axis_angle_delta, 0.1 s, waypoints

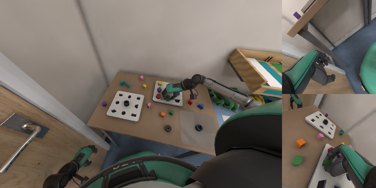R 414 -315 840, 3 0 -100, 55 84 2, 15, tips 15 31 124, 24 61 125, 7 62 125, -10 43 56, -22 42 51. L 245 238 644, 0 1 -100, -88 47 1, 40, tips 15 -19 125, 21 -74 125, 4 -74 125, -12 -75 122, -27 -77 109. Base. Camera 104 -22 1353, 60 -19 -78, -28 -96 2

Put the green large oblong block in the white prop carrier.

right position: 0.0 0.0 0.0; gripper: 0.2; thumb: 0.0 -0.1 0.0; index: 0.1 0.0 0.0; middle: 0.0 0.0 0.0; ring: 0.0 0.0 0.0; little: 0.1 -0.1 0.1
left position: 0.0 0.0 0.0; rotation: -0.28 0.03 0.96 0.8; gripper: 3.9; thumb: 0.1 0.0 -0.1; index: 0.0 0.0 0.0; middle: 0.0 -0.1 0.0; ring: 0.0 0.0 0.0; little: 0.0 0.0 0.0
base: 0.0 0.0 0.0
